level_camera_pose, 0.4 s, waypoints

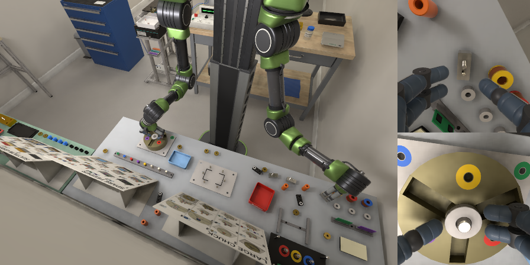R -295 904 618, 8 100 -1, 98 -8 -17, 41, tips 0 -30 129, 12 28 130, -12 29 131. L 569 884 273, 0 100 0, 89 0 46, 34, tips 0 26 146, 12 -25 146, -12 -25 146. Base. Camera 1808, -4 81 58, 100 4 0
R426726405508600499598492483041t500500500i500500500m500500500 L642721318500600500589500546034t500500500i500500500m500500500 B500500500

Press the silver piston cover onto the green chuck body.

R426724405505600499598495483042t500499502 L642721318500600500589500547034m500500501
